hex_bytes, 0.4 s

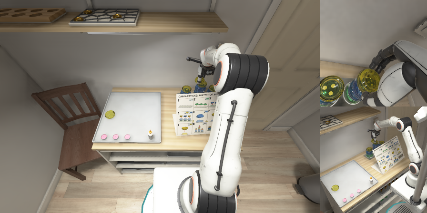R 303 612 771, 0 100 1, 45 -1 89, 65, tips 22 23 176, 34 110 178, 9 108 178, -15 61 80, -31 60 72. Base. Head 0 50. Camera 828, 0 77 64, 100 0 0

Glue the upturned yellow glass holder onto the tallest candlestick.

7648428348128038FDA29800800800800800800800800800800800800800800800800800800800800
